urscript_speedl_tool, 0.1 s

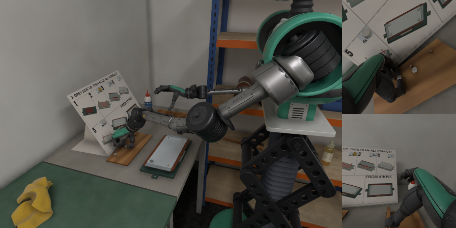R -53 455 1150, -79 58 -19, -56 -57 59, 96, tips 15 -23 117, 21 97 124, 4 111 124, -13 106 120, -28 114 95. L -211 575 865, -1 100 0, 92 1 -40, 3, tips 18 -32 107, 18 -58 108, 7 -43 74, -10 -40 66, -21 -39 59. Base. Camera 579, 0 43 90, 100 1 0

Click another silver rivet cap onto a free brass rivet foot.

speedl(in_tool([0.000, 0.000, 0.000, 0.00, 0.00, 0.00]), a=5) # right
rq_move(0) # right
set_thumb([0.000, 0.000, 0.000]) # right
set_index([0.000, 0.000, 0.000]) # right
set_middle([0.000, 0.000, 0.000]) # right
set_ring([0.000, 0.000, 0.000]) # right
set_little([0.000, 0.000, 0.000]) # right
speedl(in_tool([0.000, 0.000, -0.004, 0.00, 0.00, 0.00]), a=5) # left
rq_move(255) # left
set_thumb([0.000, 0.000, 0.000]) # left
set_index([0.000, 0.000, 0.000]) # left
set_middle([0.000, 0.000, -0.010]) # left
set_ring([0.000, 0.000, -0.010]) # left
set_little([0.005, 0.000, -0.010]) # left
set_base([0.000, 0.000, 0.00])
